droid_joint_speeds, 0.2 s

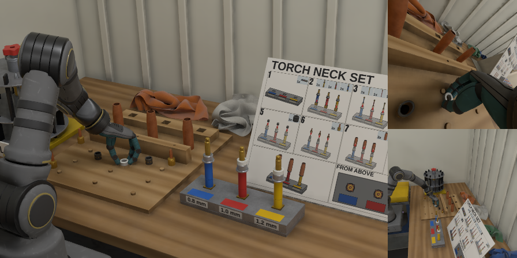R joints 2 24 31 113 -64 54 115, 481 95 25, 0 0 -100, 70 -71 0, 16, tips 13 24 105, 18 53 106, 3 53 105. Torso joints 470. Base. Camera -610 -789 792, 76 47 -45, 51 -86 -5

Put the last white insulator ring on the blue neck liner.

[0.13, -0.23, 0.06, 0.00, 0.22, 0.03, -0.29, 0.99, 0.000, 0.006, -0.001, -0.004, -0.010, -0.002, 0.000, -0.006, -0.002, 0.000, 0.000, 0.000, 0.00]
